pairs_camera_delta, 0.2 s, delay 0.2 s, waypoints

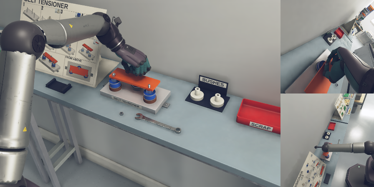R -11 -67 1148, 6 77 64, 96 12 -23, 2, tips 18 34 106, 19 58 108, 7 43 73, -10 40 65, -21 39 58. Base. Camera 1641, -6 -77 -64

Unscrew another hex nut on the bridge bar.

position x=-1 y=+0 z=+0 rotation rx=-1.3 ry=-20.2 rz=-16.3 grip=-2 thumb thumb_x=+1 thumb_y=+10 thumb_z=-5 index index_x=+2 index_y=-11 index_z=-6 middle middle_x=+0 middle_y=+0 middle_z=-3 ring ring_x=+0 ring_y=+0 ring_z=-3 little little_x=+1 little_y=+0 little_z=-2 | base forward=+0 left=+0 turn_left=+0.0
